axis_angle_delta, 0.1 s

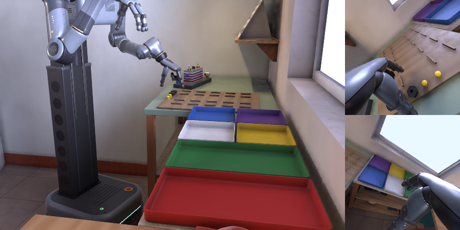R 453 -247 1162, 0 0 -100, 100 0 0, 96, tips 17 -13 122, 29 106 123, 6 107 125, -18 107 121. L 382 209 865, 0 1 -100, -96 -29 0, 66, tips 17 9 123, 29 -103 125, 6 -44 75, -13 -40 67. Base. Camera 1195 -1297 1198, -46 85 -28, 88 47 0

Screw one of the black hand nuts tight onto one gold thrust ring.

right position: 0.0 0.0 0.0
left position: -0.1 -0.3 0.0; rotation: -0.71 0.11 -0.69 0.8; gripper: 7.0; thumb: 0.0 0.4 -0.1; index: 0.0 -0.3 0.0; middle: 0.0 0.0 0.0; ring: 0.0 0.0 0.0
base: 0.0 0.0 0.0
